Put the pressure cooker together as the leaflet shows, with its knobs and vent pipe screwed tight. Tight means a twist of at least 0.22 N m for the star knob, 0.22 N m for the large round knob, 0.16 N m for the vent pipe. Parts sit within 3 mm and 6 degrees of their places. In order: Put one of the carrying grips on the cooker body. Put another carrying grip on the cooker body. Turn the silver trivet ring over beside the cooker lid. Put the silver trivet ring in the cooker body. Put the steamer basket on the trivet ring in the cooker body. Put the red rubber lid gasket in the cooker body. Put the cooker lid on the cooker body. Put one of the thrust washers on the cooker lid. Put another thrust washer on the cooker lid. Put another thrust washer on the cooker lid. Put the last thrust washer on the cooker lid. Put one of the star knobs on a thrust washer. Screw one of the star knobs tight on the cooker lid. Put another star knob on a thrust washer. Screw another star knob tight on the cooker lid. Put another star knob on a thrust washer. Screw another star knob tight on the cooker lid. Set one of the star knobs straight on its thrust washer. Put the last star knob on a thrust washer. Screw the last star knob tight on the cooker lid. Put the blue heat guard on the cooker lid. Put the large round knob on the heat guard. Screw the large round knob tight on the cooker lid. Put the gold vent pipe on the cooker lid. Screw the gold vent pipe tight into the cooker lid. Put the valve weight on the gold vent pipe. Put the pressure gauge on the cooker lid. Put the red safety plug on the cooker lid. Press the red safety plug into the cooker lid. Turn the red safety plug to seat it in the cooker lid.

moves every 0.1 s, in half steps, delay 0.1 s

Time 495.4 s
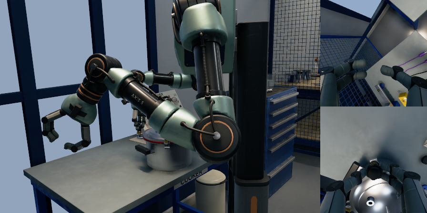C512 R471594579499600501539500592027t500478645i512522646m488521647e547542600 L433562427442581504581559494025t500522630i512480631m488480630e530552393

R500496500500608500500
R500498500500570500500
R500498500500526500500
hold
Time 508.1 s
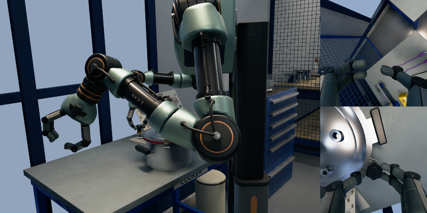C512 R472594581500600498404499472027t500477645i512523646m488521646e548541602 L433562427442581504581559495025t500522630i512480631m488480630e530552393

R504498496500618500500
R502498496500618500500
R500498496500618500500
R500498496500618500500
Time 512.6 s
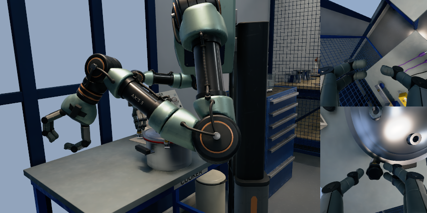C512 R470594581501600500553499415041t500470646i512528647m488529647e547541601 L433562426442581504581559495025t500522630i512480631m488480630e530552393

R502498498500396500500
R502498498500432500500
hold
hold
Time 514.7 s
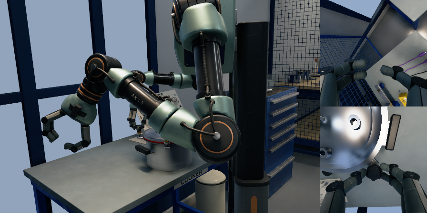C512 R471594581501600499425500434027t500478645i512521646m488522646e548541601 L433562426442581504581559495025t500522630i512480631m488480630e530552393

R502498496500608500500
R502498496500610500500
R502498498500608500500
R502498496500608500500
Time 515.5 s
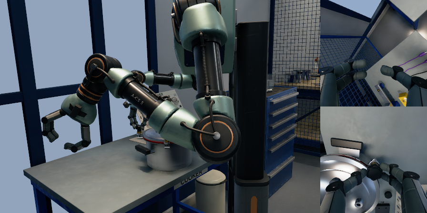C512 R472594580498600499430499572027t500478645i512521646m488522647e548542600 L433562427442581504581559494025t500522630i512480631m488480630e530552393

hold
hold
Rt500510497i500492498m500492498
R502498498500498500500t500503499i500497499m500497499
R502498498500496500500t500499500i500501500m500501500
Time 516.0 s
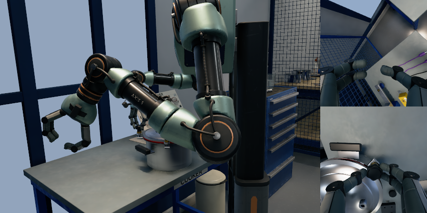C512 R472594579498600499434499575027t500478645i512521646m488522647e548542600 L433562427442581504581559494025t500522630i512480631m488480630e530552393

R502498498500492500500t500498500i500502500m500502500
R502500498500488500500t500497500i500503500m500503500
R502502498500488500500t500496500i500504500m500504500
R502502500500492500500t500496500i500505500m500505500
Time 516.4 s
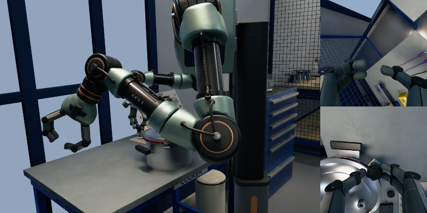C512 R472594579499600499430499571032t500475645i512524647m488524647e548542600 L433562426442581504581559495025t500522630i512480631m488480630e530552393

Rt500497500i500503500m500503500
R502498500t500498500i500502500
hold
Rt500504500i500495500m500495500
Rt500505500
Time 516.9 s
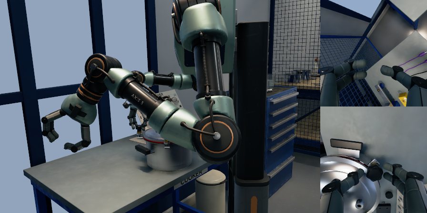C512 R472595579499600499427500568040t500471645i512528647m488529647e548542599 L433562426442581504581559495025t500522630i512480631m488480630e530552393

R504498500t500505500i500495500m500494500
Rt500505500i500495500m500494500
R504498500t500505500i500495500m500494500
Rt500501500i500499500m500498500
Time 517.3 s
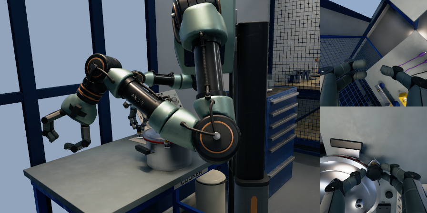C512 R472595580499600499427499568030t500476646i512523647m488523647e548542600 L433562426442581504581559495025t500522630i512480631m488480630e530552393

Rt500504498i500497498m500496498
Rt500507497i500494497m500494497
Ri500494498
Rt500509497i500492498m500492498
Rt500516494i500487496m500486496
R504496500500502500500t500522491i500482494m500482494
R504496500500506500500m500482494
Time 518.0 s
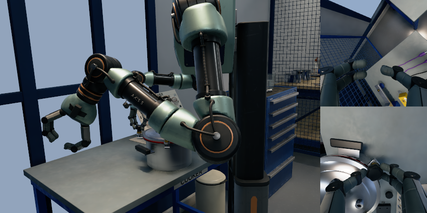C512 R472595580499600499427500568027t500478645i512522646m488522646e548542600 L433562426442581504581559495025t500522630i512480631m488480630e530552393

R502496500500508500500t500522491i500482494m500482494
R502496500500514500500i500483494
R504496500500520500500t500521491
R504496500500526500500
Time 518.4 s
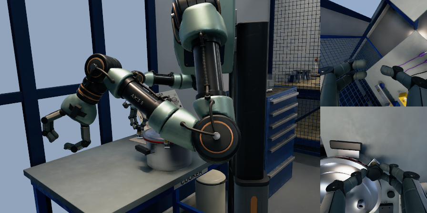C512 R472595580499600499431500573026t500478645i512521646m488521646e548542600 L433562426442581504581559495025t500522630i512480631m488480630e530552393

R504496500500528500500
R504496500500520500500
hold
Rt500520492i500484495m500484495
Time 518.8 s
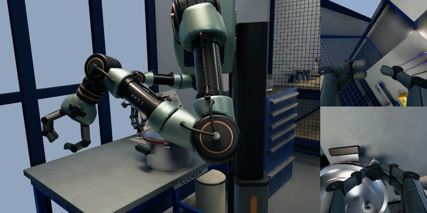C512 R472595579499600499445500583026t500478645i512521646m488521646e548541600 L433562426442581504581559495025t500522630i512480631m488480630e530552393

hold
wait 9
R504498500500516500500
R502498500500528500500
R502498500500522500500
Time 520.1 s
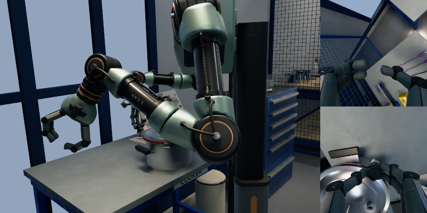C512 R472595579498600500451500587021t500481644i512519646m488519646e548542600 L433562426442581504581559495025t500522630i512480631m488480630e530552393

R502498500t500516494
Rt500514494i500488496m500488496
Rt500513496i500489497m500490497
Rt500513496i500490497
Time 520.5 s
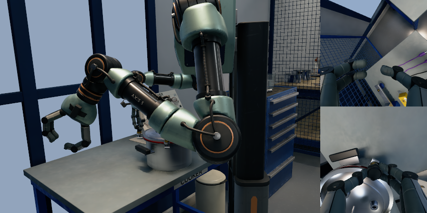C512 R472594579498600500457500590020t500481644i512518646m488518646e548542600 L433562426442581504581559495025t500522630i512480631m488480630e530552393

Rt500513496i500491497m500491497
Rt500512496i500491497m500490497
Rt500510496m500491497
Rt500509497i500492498m500492498
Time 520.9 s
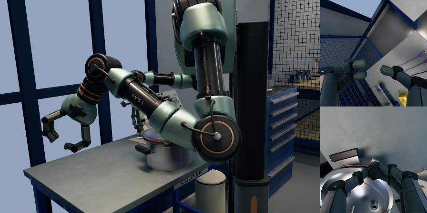C512 R472594579498600500457499590020t500481645i512519646m488518646e548542600 L433562426442581504581559495025t500522630i512480631m488480630e530552393

Ri500493498m500493498
hold
Rt500509497m500492498
hold
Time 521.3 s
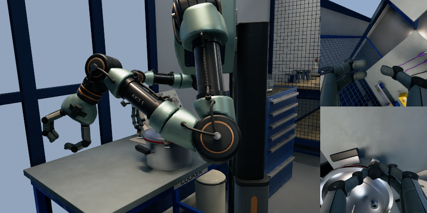C512 R472594579498600500457500590020t500481645i512519646m488519646e548541601 L433562426442581504581559495025t500522630i512480631m488480630e530552393

R502504500500504500500m500492498
R502502500500518500500
R502502500500528500500
R502504500500520500500
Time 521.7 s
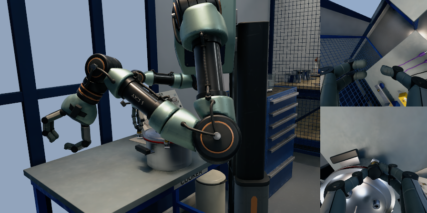C512 R472594579498600500465500594020t500481644i512519646m488519646e548541600 L433562426442581504581559495025t500522630i512480631m488480630e530552393

R502504500500508500500
hold
Rt500510497i500491497m500491497
R502504502t500511496i500490497m500490497
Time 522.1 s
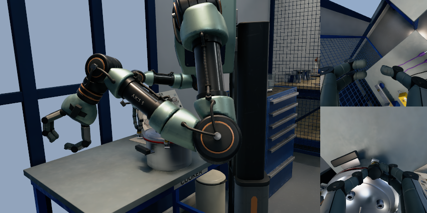C512 R472594579498600500471499596021t500481644i512520646m488520646e548542600 L433562426442581504581559495025t500522630i512480631m488480630e530552393

Rt500511497
Rt500512496i500489497m500489497
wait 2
Rt500511496
Ri500490497m500490497
Ri500490497
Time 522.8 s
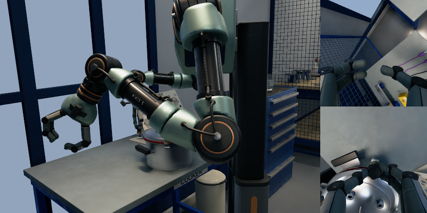C512 R472594579498600500471499596021t500481644i512519646m488519646e547541601 L433562426442581504581559495025t500522630i512480631m488480630e530552393

Rt500511497
R502504500500504500500t500497502i500500501m500501501
R502506500500518500500t500501501i500497500m500498500
R502504500500528500500t500507498i500494498m500494499
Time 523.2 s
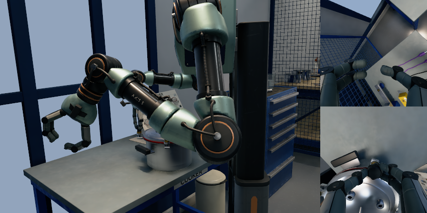C512 R472594579499600500473499596023t500480645i512520647m488520646e548542600 L433562426442581504581559495025t500522630i512480631m488480630e530552393

R502502500500520500500t500513495i500489496m500488496
R502502500t500512496i500490497m500490497
Rt500510497
Rt500510497m500490498
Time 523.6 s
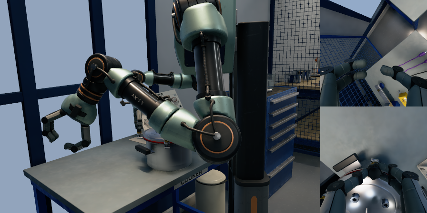C512 R472594579498600500484499599021t500481644i512519646m488519646e547542600 L433562426442581504581559495025t500522630i512480631m488480630e530552393

Ri500489497
Ri500489497
Ri500490497m500491497
hold
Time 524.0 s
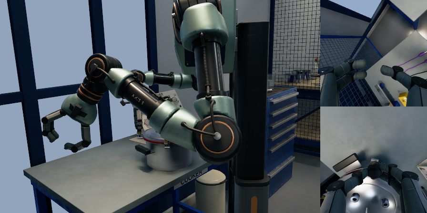C512 R472593579499600501484499599021t500481644i512519646m488519646e547542600 L433562426442581504581559495025t500522630i512480631m488480630e530552393

Rt500509497
Ri500491497
Rt500510497i500490497
Rt500511497i500489497m500490498
Rt500513496i500488496m500488497
R502506502500504500500
R502506502500518500500t500511496m500489496
R500506502500530500500i500489497m500490497
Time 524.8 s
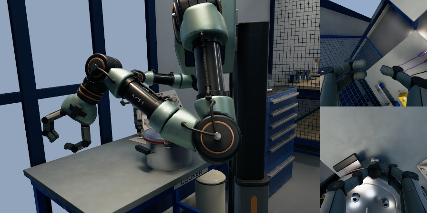C512 R472593579498600500485499599020t500482644i512519646m488519646e547542600 L433562426442581504581559495025t500522630i512480631m488480630e530552393

R500506502500536500500
R502506500500532500500m500489497
R502506500500518500500t500513496i500489497
hold
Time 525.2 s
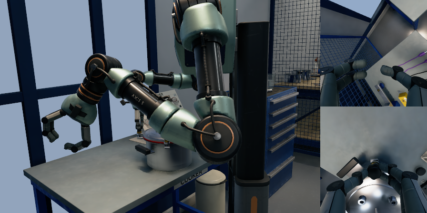C512 R471594579499600501507499600020t500481644i512518646m488519646e547542600 L433562426442581504581559495025t500522630i512480631m488480630e530552393

Rt500512496
Rt500511496
Rt500511497i500490497
Rt500510497m500490498
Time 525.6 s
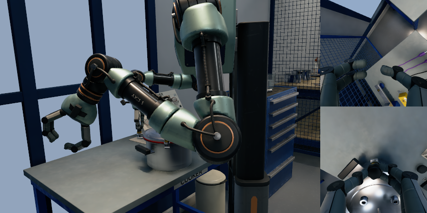C512 R471594579499600501510499599020t500481644i512519647m488519646e547542600 L433562426442581504581559495025t500522630i512480631m488480630e530552393

hold
Rm500491498
Rt500509497
Ri500491497m500492497
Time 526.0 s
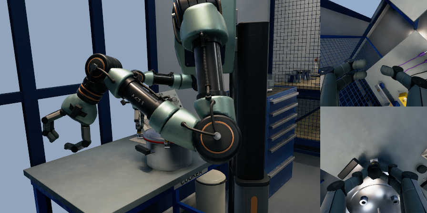C512 R471594579499600501510499599021t500481644i512519647m488519646e547542600 L433562426442581504581559495025t500522630i512480631m488480630e530552393

Rt500509498
hold
R502504502t500510497i500489497m500490498
R502504502500508500500
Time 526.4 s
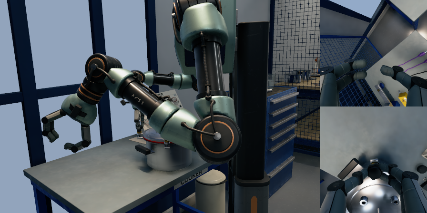C512 R471594579499600501510499599021t500481645i512520646m488519646e547542600 L433562426442581504581559495025t500522630i512480631m488480630e530552393

R502506502500522500500i500490497
R502506500500526500500t500510497m500492498
R502504500500516500500i500492497
Rt500509497
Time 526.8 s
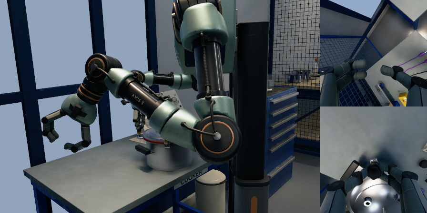C512 R471594579499600501523499597021t500481644i512519646m488519646e547542600 L433562426442581504581559495025t500522630i512480631m488480630e530552393

hold
hold
Rt500511497i500490497m500490497
Rt500512496i500488497m500489497
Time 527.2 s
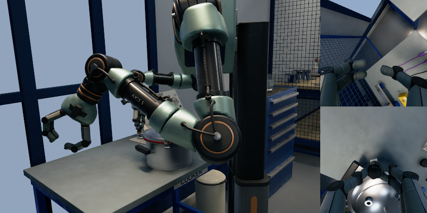C512 R471593578499600501524499597021t500481644i512520646m488519646e547542600 L433562426442581504581559495025t500522630i512480631m488480630e530552393

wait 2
Ri500489497m500490497
Rt500511497i500490497
hold
Rt500510497m500490497
R502506502t500509497i500491497m500491497
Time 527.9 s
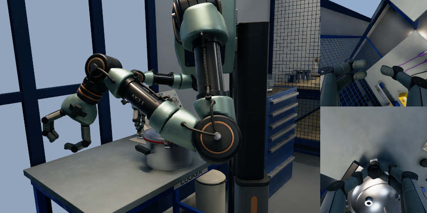C512 R471593578499600501524499597021t500481644i512519647m488519646e547542600 L433562426442581504581559495025t500522630i512480631m488480630e530552393

Rt500504499i500497499m500496499
Rt500498501i500502500m500502501
Rt500495501i500505500m500504501
Rt500491501i500508500m500508500
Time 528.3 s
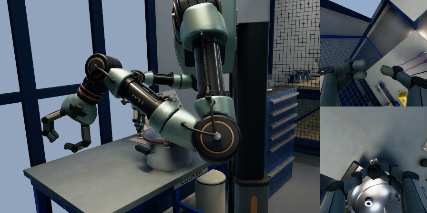C512 R471594579499600501524499597026t500478645i512521647m488521647e547542600 L433562426442581504581559495025t500522630i512480631m488480630e530552393

hold
hold
Rm500502500
hold
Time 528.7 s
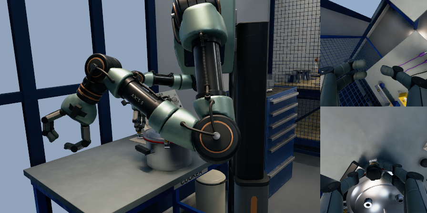C512 R471595579499600501524499597040t500471645i512528647m488528646e547543599 L433562427442581504581559495025t500522630i512480631m488480630e530552393

hold
hold
R502498500500456500500
R502498500500410500500
R504498500500390500500
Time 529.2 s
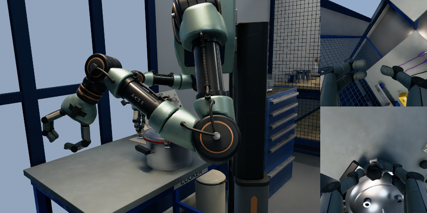C512 R471594579499600501512499599041t500471645i512529647m488528646e547542599 L433562426442581504581559495025t500522630i512480631m488480630e530552393

R504500498500388500500
R504500498498386500500
R504500500498388500500
R504498502500386500500
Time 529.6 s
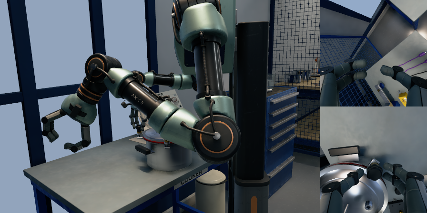C512 R472595579499600500437500577041t500471645i512529647m488528646e548542599 L433562426442581504581559495025t500522630i512480631m488480630e530552393

R504498500500386500500
R504498500500388500500
R504500500500394500500
R502500500500430500500
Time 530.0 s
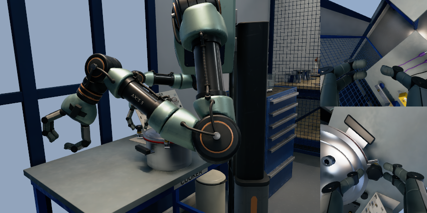C512 R472594581500600499400500507041t500471645i512529647m488528646e548542600 L433562426442581504581559495025t500522630i512480631m488480630e530552393

hold
hold
hold
R502498498t500505500i500495500m500496500
R500498498
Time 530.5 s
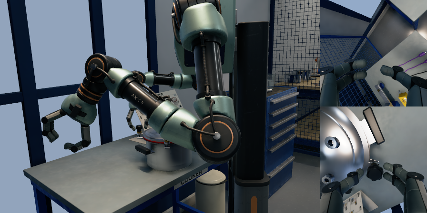C512 R472595581500600499403500477041t500471645i512529647m488528646e548542600 L433562426442581504581559495025t500522630i512480631m488480630e530552393

Rt500505500i500495500m500495500
Rt500505500i500495500m500496500
Rt500505500i500495500m500496500
Rt500505500i500495500m500495500
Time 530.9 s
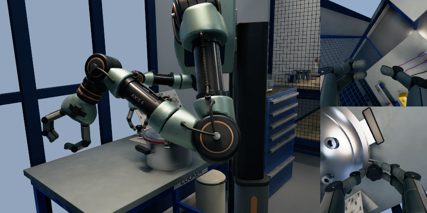C512 R472595581500600499403500477030t500476645i512523647m488523646e548542600 L433562426442581504581559495025t500522630i512480631m488480630e530552393

Rt500505500i500494500
Rt500506500i500494500m500495500
Rt500507499i500493499m500494499
Rt500505499i500493499m500494500
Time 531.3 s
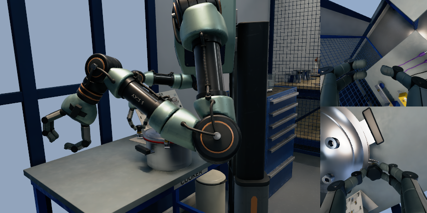C512 R472594581500600499403500477025t500478646i512520647m488521647e547542600 L433562426442581504581559495025t500522630i512480631m488480630e530552393

Rt500502499i500497499m500494500
Ri500499499m500499500
Rm500499499
R504504500500502500500
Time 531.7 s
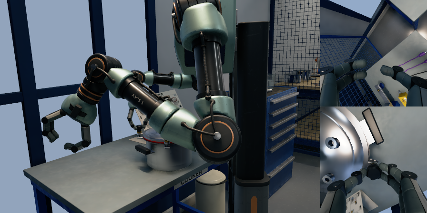C512 R472594581500600499403500477024t500478646i512519647m488519648e547542600 L433562426442581504581559495025t500522630i512480631m488480630e530552393

R502502500500506500500
R502502498500510500500t500502499i500499499m500498499
R502500498500516500500t500505498i500496499m500496499
R502502498500524500500t500503500i500498500m500497500
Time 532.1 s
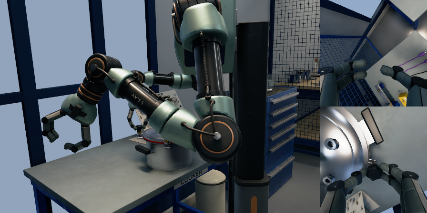C512 R472594581500600499402500480026t500477646i512521647m488521647e547542600 L433562426442581504581559495025t500522630i512480631m488480630e530552393

R502502500500532500500t500505499i500497499m500497499
R502502498500536500500t500509497i500494498m500493498
R502502498500538502500t500513495i500490497m500490497
R500504500500534502500i500491498
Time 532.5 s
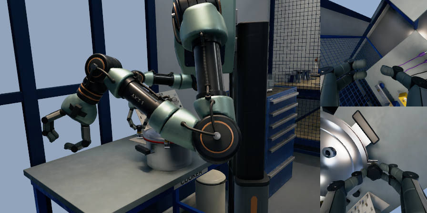C512 R472594580500600499400500501023t500479645i512519646m488520646e547542600 L433562426442581504581559495025t500522630i512480631m488480630e530552393

R500504500
hold
hold
hold
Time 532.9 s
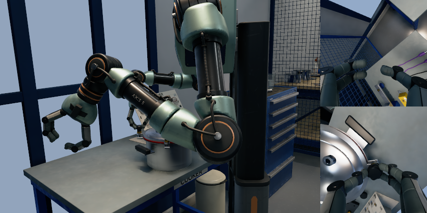C512 R472594580499600499401499516021t500481644i512518646m488519646e547542600 L433562426441581504581559495025t500522630i512480631m488480630e530552393

hold
Rt500510497
hold
Rm500491497
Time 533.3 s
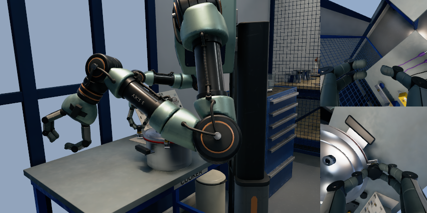C512 R472594580499600499401499516021t500481644i512519646m488519646e547542600 L433562426442581504581559495025t500522630i512480631m488480630e530552393

hold
hold
hold
Rt500512496i500491497m500490497
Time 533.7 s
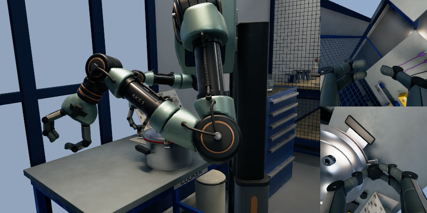C512 R472594580499600499401499516021t500481644i512519646m488519646e547542600 L433562426442581504581559495025t500522630i512480631m488480630e530552393

Rm500491498
R500506500500502500500
R500506500500516500500
R498504500500528500500m500490497
